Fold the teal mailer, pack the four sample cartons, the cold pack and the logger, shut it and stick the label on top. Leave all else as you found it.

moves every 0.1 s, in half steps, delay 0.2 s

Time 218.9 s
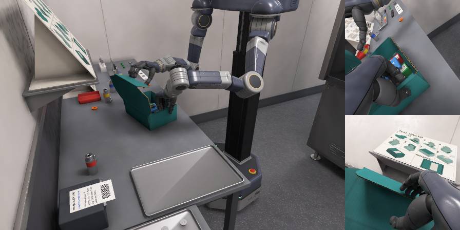C530 R459599502456554428453418468058t515510624i521583625m504583625r487583622l472586609e525625612 L492628481495599510546511412003t516464625i521444626m504446625r487449622l473450609e575596470

R486484556506492492500r500498500 L499498502t500494499i500504499m500501500r500501500l501500500
R477478565505492493500t500498500i500503500m500502500r500501500l501500501 Lt500501500i500499500m500499500r500499500l500499500
R461470563505494496500i500502500r500502500 Lt499502500i499498500m500498500r500497500l499497500
R449468553509498501500t500497500i500502500m500502500r500503500l500503500 Lt499503499i499497499m500496499r500496500l499496500
R451478532516500509500m500501500r500503500 Lt499504499i499494499m500494499r500493500l500493500
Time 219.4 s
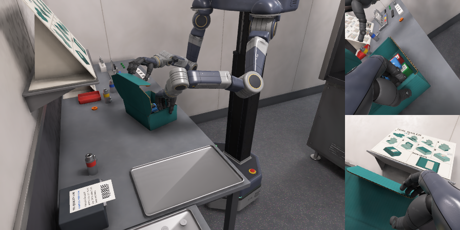C530 R455596513461557428451421463060t515510624i521584625m504585625r487583622l473586609e518622623 L492628481495599510546511412007t517466625i522443627m504445625r487448622l473450609e575596470

R458488512523502513500t500498500i500502500m500502500r500503500 Lt499512499i499486499m500487500r500485500l500485500
R464492499526502515500 Lt499513500i500486500m500486501r500482500l500482501
R467494492528502519500t500498500i500502500m500502500r500503500l500501500 L504482501500498500500t499503500i500496500m500495501r500492500l500490500e501490491
R466496489530504520500r500502500 L504446501500492500500t499506500i500494500m500492500r500491500l500489500e504482483
R466498489531504519500t500498500i500502500m500502500r500502500l500502500 L502424497498486503500t500502500i500497500m500495500r500496500
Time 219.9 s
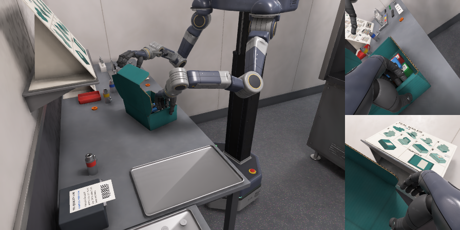C530 R442592518455566440459425448065t515507624i521587625m504587625r487587622l472589609e501612627 L492628481495599510546511412033t516478624i521429626m504431625r487431622l472432610e575595470

R465500491529504518500i500501500 L501434491499480509500t500510500i500489500m500488500r500489500l501489500
R457502492525502517500i500501500r500501500 L499454487499474512500t500503500i500498500m500497500r501497500l500496500
R442508492518502512500 L497472486497472515500t500507500i500493500m500493500r501493500l500494500
R429514487510502507500 L494480484498470518500t500504500i500497500m500497500l500495500
R422516473 L494482484498470518500t500505500i500495500m500495500r500495500l500495500
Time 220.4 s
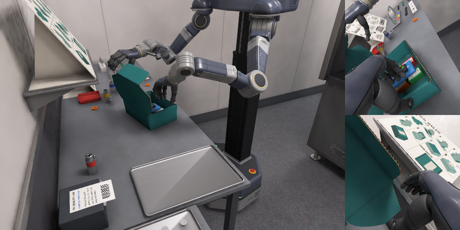C530 R430593516441571460469435430069t515505624i521589625m504589625r487589622l473590609e487602624 L491612479487599506560513421047t515484624i521422626m504422625r487422622l473421609e580596468

R432514468 L495482482498470518500t500504500m500497500r500497500l500496500
R466506482 L495484482498470518500i500498500
R495500497 L497484483496470517500t500502500i500498500m500498500r500498500l500498500
L496482485496470517500
R503498502 L496482485498470518500t500501500i500498500m500498500r500498500l500499500e520520516
